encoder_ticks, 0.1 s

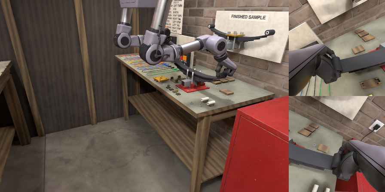R joints -20 -4 122 0 -65 8, 359 -239 1000, -1 16 -99, 99 -14 -3, 0, tips 17 40 106, 21 49 107, 5 45 63, -12 43 55, -28 40 51. L joints -21 -4 123 2 -65 9, 354 236 1002, 0 -19 -98, -99 -15 3, 0, tips 17 -42 106, 21 -52 107, 5 -45 63, -12 -43 56, -28 -40 51. Torso joints 758. Base. Camera -439 -984 1353, 37 83 -41, 91 -41 -1
1815,1999,3432,2048,1306,2141,0,17,40,106,21,49,107,5,45,63,-12,43,55,-28,40,51,1804,2005,3446,2067,1306,2155,0,17,-42,106,21,-52,107,5,-45,63,-12,-43,56,-28,-40,51,758,0,0,2048

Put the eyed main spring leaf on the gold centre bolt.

1815,2006,3424,2053,1317,2143,0,18,54,101,20,32,90,5,44,63,-12,43,56,-27,40,51,1804,2009,3438,2072,1317,2155,0,17,-54,103,20,-35,91,5,-45,63,-12,-43,56,-27,-40,51,758,0,0,2048
